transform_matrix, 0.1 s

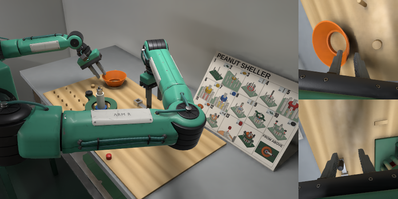R 631 -190 131, 0 0 -100, -99 14 0, 45. L 703 227 66, 35 -35 -87, -62 62 -49, 26. Camera -71 -777 723, 63 55 -54, 66 -75 1
right matrix: -0.135 -0.991 0.004 0.631 -0.991 0.135 -0.001 -0.190 0.001 -0.004 -1.000 0.131; gripper: 0.045
left matrix: -0.707 -0.615 0.349 0.703 -0.707 0.615 -0.348 0.227 0.000 -0.493 -0.870 0.066; gripper: 0.026

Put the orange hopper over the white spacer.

right matrix: -0.135 -0.991 0.004 0.631 -0.991 0.135 -0.001 -0.189 0.000 -0.004 -1.000 0.132
left matrix: -0.707 -0.616 0.348 0.705 -0.707 0.615 -0.349 0.224 0.001 -0.492 -0.870 0.061; gripper: 0.021
